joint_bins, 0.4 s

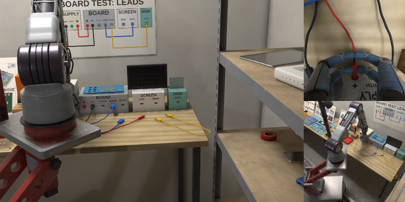R joints -53 54 101 0 25 -84, 559 448 839, 0 0 -100, -73 68 0, 0, tips 19 -6 132, 18 6 132, -18 12 131, -18 -11 131. Torso joints 518. Base. Camera -304 -957 1437, 68 66 -33, 69 -72 -3

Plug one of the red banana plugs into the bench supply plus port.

128 129 125 128 130 128 0 128 128 128 128 128 128 128 128 128 128 128 128 128 128 128 128
